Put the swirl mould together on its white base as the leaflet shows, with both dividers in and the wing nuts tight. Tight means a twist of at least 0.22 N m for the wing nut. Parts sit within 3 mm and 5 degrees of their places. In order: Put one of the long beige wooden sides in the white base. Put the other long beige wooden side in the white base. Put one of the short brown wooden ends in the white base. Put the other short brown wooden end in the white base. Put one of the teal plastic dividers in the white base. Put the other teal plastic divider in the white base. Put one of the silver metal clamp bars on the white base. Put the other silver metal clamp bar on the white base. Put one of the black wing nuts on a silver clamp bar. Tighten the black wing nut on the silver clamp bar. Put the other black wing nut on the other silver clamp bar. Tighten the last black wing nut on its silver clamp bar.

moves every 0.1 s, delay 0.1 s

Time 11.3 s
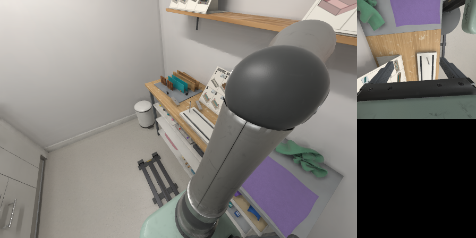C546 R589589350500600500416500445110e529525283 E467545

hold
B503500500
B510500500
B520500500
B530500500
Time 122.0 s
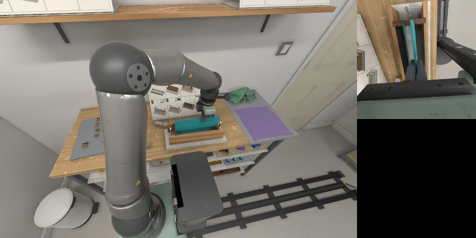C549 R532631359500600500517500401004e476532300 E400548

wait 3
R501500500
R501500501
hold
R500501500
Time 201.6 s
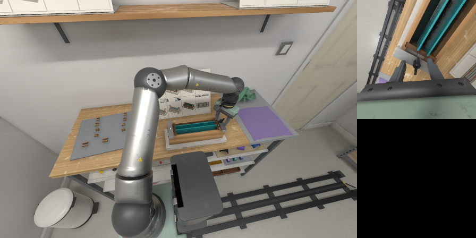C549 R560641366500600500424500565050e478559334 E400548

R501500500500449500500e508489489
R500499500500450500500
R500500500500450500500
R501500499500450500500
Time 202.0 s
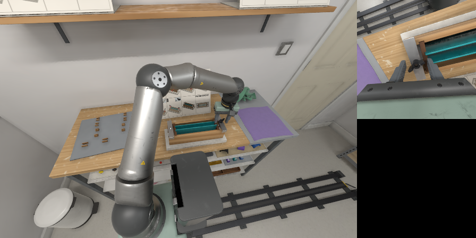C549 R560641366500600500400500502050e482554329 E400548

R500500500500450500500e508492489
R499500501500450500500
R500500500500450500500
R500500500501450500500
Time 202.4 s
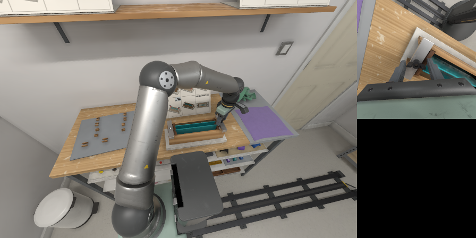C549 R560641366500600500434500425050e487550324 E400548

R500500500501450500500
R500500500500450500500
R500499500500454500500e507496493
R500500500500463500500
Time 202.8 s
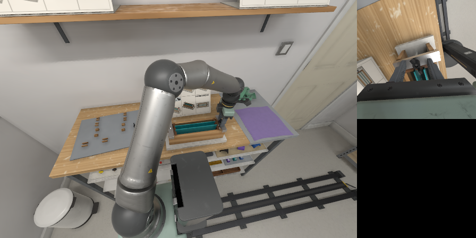C549 R560641366499600500505500400050e492547319 E400548

R500500500500476500500e507497493
R500500500500489500500
hold
hold
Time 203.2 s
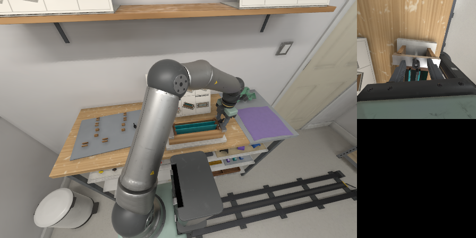C549 R560641366500600500535500407050e494545316 E400548

hold
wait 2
R500501500
hold
hold
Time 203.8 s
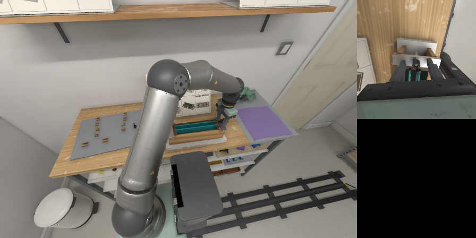C549 R560641366500600500535500406050e494546316 E400548

hold
R500500500500500500484
Re503498497
hold
hold
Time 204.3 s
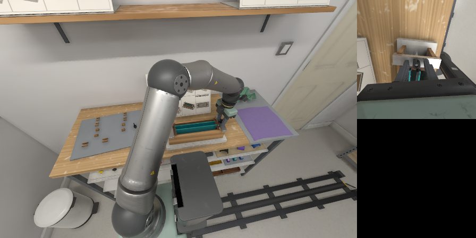C549 R560641366499600500535500406034e495545316 E400548

hold
R500500500500500500466
R500500500
hold
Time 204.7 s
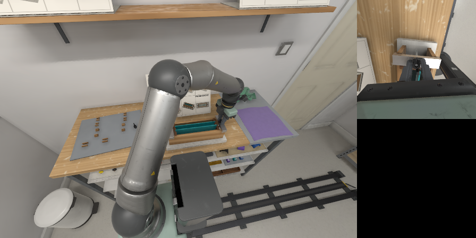C549 R560641366500600500535500406017e495545316 E400548

hold
R500500500500506500500
R500501500500517500500
R500501500500528500500
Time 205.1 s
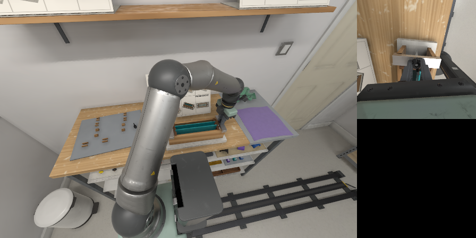C549 R560641366500600500534500406017e495545316 E400548

R500501500500537500500
R500501500500542500500
R500501500500543500500
R500501500500543500500
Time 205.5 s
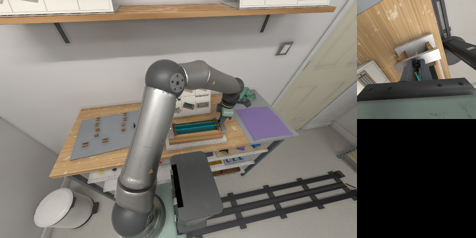C549 R560641366499600500479500402017e492547319 E400548

R500501500500543500500
R500501500500543500500
R500501499500543500500
R500501499500543500500e489508512
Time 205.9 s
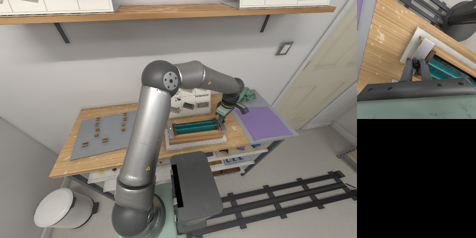C549 R560641366499600501423500436017e488549322 E400548

R500500499499543500500
R500500499499543500500
R500501499500543500500
R499500499500543500500
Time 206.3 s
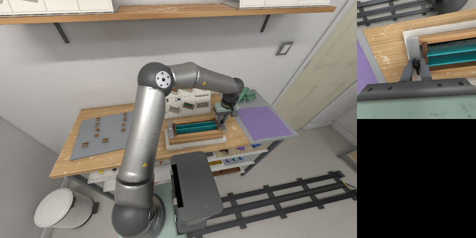C549 R560641366500600501400500497017e484552327 E400548

R499500499499543500500
R499500499499543500500
R499500499500543500500e491512512
R499500499500543500500
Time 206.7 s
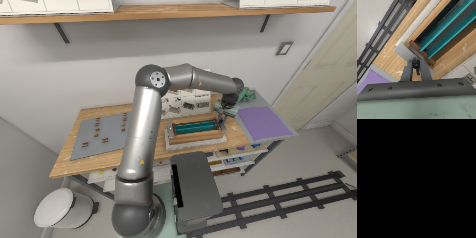C549 R560641366500600500420500560017e481556331 E400548

R499500500500543501500
R499500500500543501500
R499500500500543500500
R499500500500543500500e492514511
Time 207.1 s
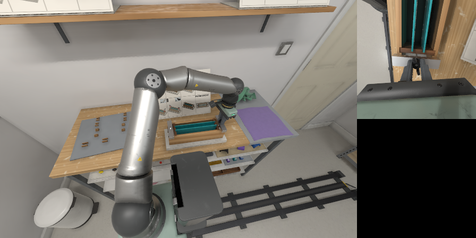C549 R559641366500600500474500597017e477561336 E400548

R499500500500543500500
R500500500500543500500
R500500500500543500500
R500500499500543500500e496514509
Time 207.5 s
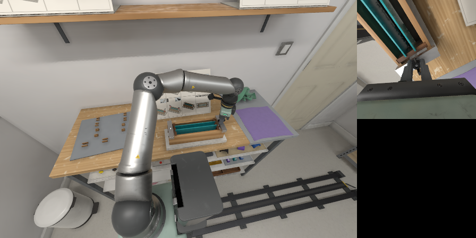C549 R559641366500600500540500592016e474566340 E400548

R500500499500543500500
R500500499500543500500
R500500499500543500500
R500500499500543500500e497514508
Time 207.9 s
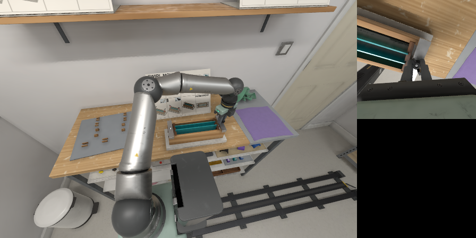C549 R559641367500600500588500548016e473572343 E400548

R500500499500543500500
R499500499500540500500
R499500499500532500500
R499500499500521500500e498507503
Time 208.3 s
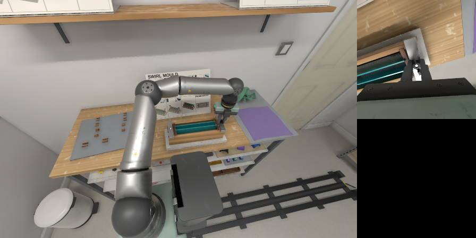C549 R560641367500600500599500485016e471577346 E400548

R499500499500510500500
hold
hold
R499500498500504500500
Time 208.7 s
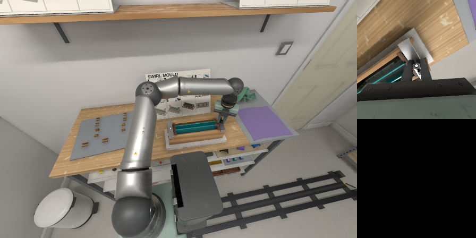C549 R560641367500600500594500466016e471579347 E400548

R499500498500510500500
R499500499500514500500
R499500499500516501500
R499500499500515501500
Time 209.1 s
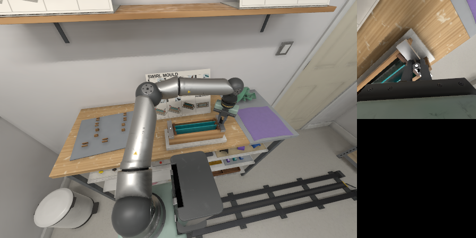C549 R560641367500600500589500454016e471579347 E400548

R499500499500512500500e500504502
R499500499500506500500
hold
hold
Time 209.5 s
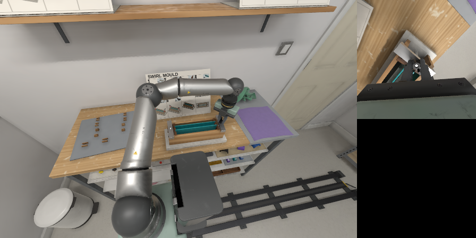C549 R560641367500600500579500439016e471581348 E400548

R499500499500509500500
R499500499500519500500
R499499499500526500500e500507503
R499499499500531501500
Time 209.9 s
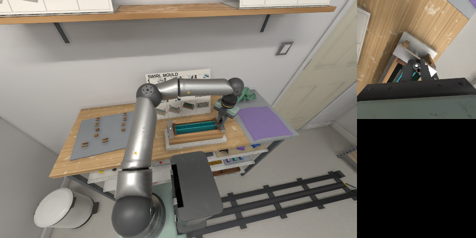C549 R560641367500600500573500431016e471582348 E400548

R499500499500529501500
R498500499500522500500e499507503
R498500499500512500500
hold
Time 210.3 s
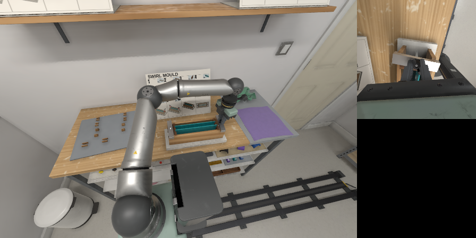C549 R560641366500600500535500406016e471585349 E400548

hold
R498500499500490501500
R499500499500479501500
R499500499500469501500e501493497
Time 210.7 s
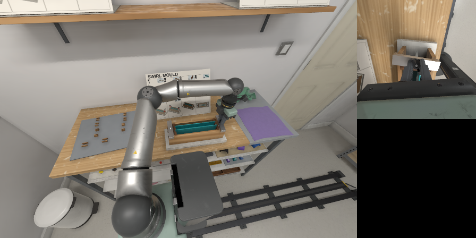C549 R560641366500600500533500406016e471585349 E400548

R499500499500464501500
R498500499500467501500
R498500499500474500534
R498500499500485500500
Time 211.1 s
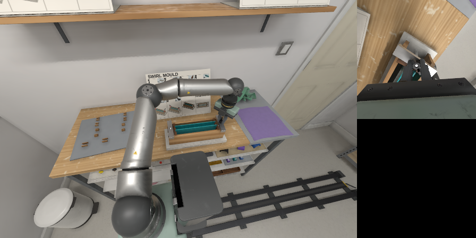C549 R560641367500600500575500434016e471581348 E400548

hold
hold
R500501500499497501500
R501500500499487501500e502500500
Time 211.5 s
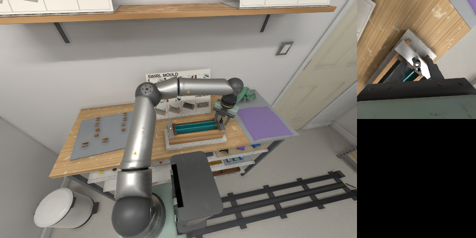C549 R560641367500600500583500444050e471580347 E400548

R501500500500475500500
R500500500501463500500
R500500500500454500500e501489494
R501500500500451500500
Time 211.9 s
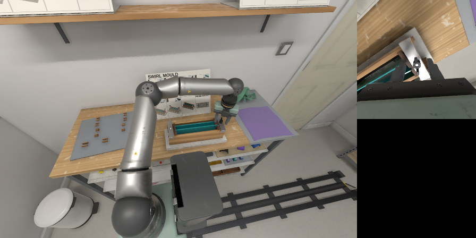C549 R560641367500600500598500478050e472577346 E400548

R500500500500451500500e502487493
R500499499500451500500
R500500500500451500500e503487493
R500500500500451500500
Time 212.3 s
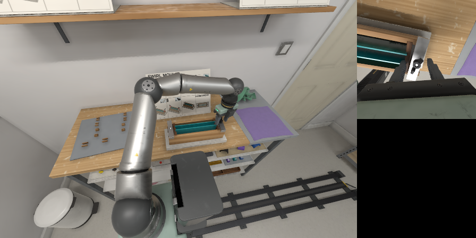C549 R560641366500600500586500551050e473571343 E400548

R500500500500451500500
R500500500500451500500e505487491
R500500500500451500500
R499500500500451500500
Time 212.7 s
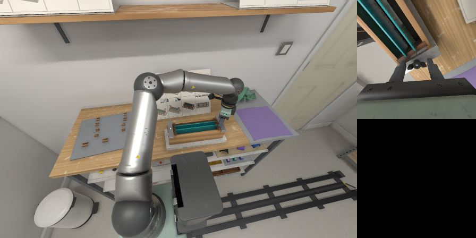C549 R559641366500600500527500596050e475565339 E400548

R500499500500451500500e506487490
R500499500500451500500
R500500501500451500500
R501500500500451500500
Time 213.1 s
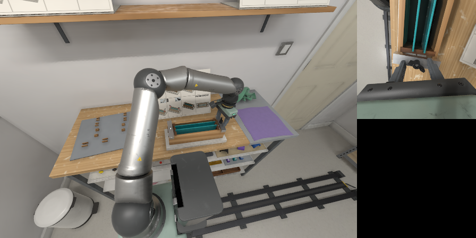C549 R559641366500600500461500592050e478559334 E400548

R500500500500451500500e508490490
R500500500500451500500
R500500500500452500500
R500500500500460500500
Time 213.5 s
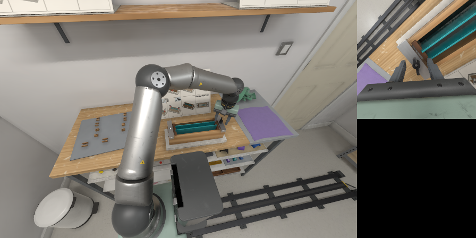C549 R560641366500600500405500531050e482554329 E400548

R499500500500469500500
R500500500500483500500
R501500500500495500500
R500500500
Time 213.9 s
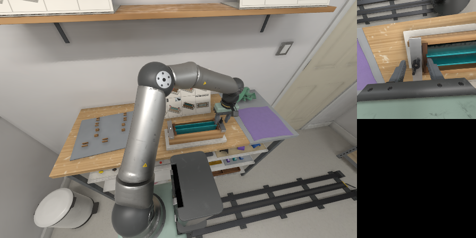C549 R560641366500600500401500485050e485551326 E400548

hold
R500500500500500500483
hold
hold
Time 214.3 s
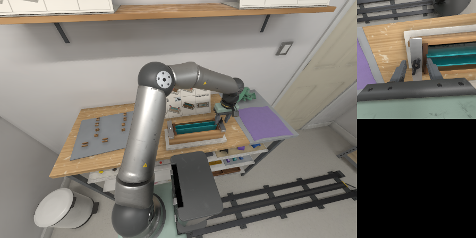C549 R560641366500600500401500483034e485551326 E400548

hold
R500501501500499500500
R500502501
R500503500
R500503499
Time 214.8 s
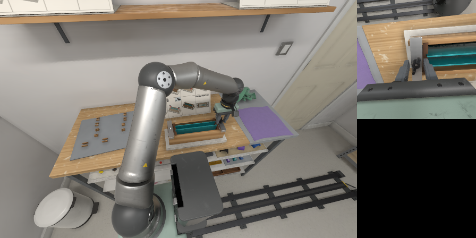C549 R560642366500600500402500482033e485551326 E400548

R500503499
R500502500
hold
R500501500500500500467
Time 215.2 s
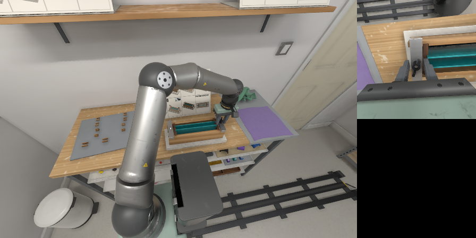C549 R560643366500600500402500482033e485552326 E400548

hold
hold
hold
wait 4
R500500500500500500514
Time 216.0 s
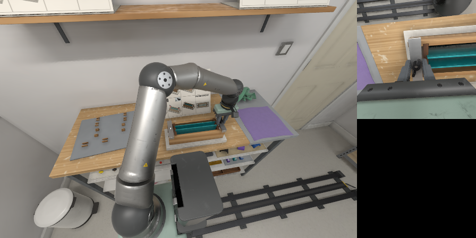C549 R560643366500600500402500482025e485552326 E400548

R500500500500500500506
hold
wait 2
R500499500
R500497500
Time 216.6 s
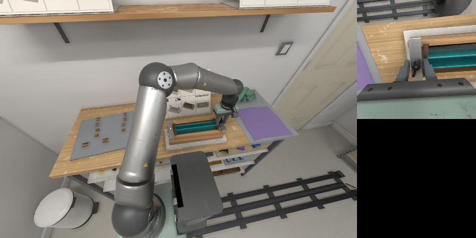C549 R560643366500600500402500482031e485552326 E400548

R500495501
R500495501
R500495500
R500496500
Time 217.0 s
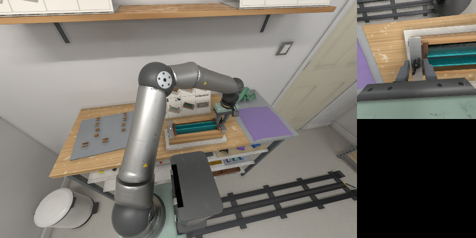C549 R560641366500600500402500482031e485551326 E400548

hold
hold
R500500500500500500469
hold
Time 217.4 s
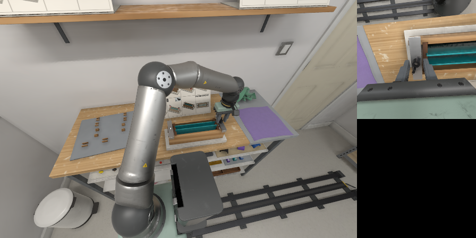C549 R560640366500600500402500482031e485551326 E400548

hold
hold
R500500500500502500500
R500501500500510500500e496504505
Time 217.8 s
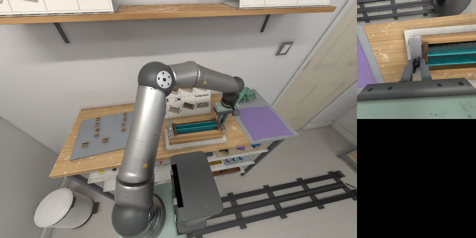C549 R560640366500600500402500482016e485551326 E400548

R500501500500519500500
R500501500500529500500
R500501499500536500500
R500501499500538500500
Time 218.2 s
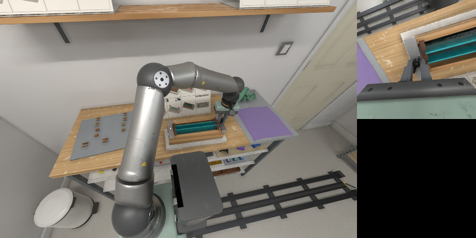C549 R560640366500600500401500510016e483553328 E400548

R499501499500537500500
R499501499500532500500
R499501499499525500500e494508508
R499501500499515500500
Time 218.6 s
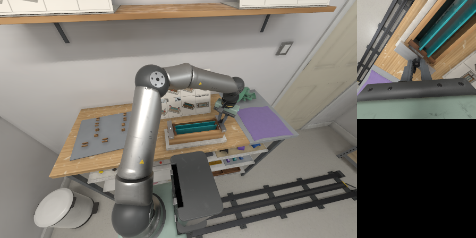C549 R560640366500600501421500561016e480556331 E400548

hold
hold
R499501500500507500500
R499501500500515500500
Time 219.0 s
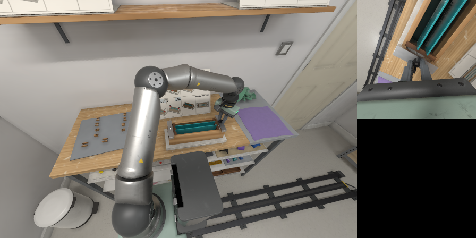C549 R560640366500600500429500571016e480557332 E400548

R499501500500521500500
R499501500500526501500
R499500500500528501500e495509508
R499500500500527500500
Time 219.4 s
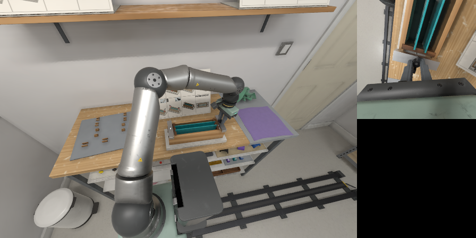C549 R560640366500600500455500589016e478559334 E400548

R499500500500523500500
R498500500500518500500
R498500500500511500500
hold
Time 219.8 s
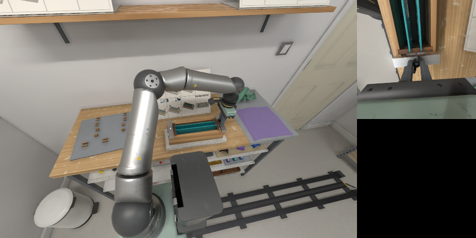C549 R560640366501600500485500599016e476562337 E400548

hold
R499500500500503501500
R499500500500507501500
R499500500500510501500
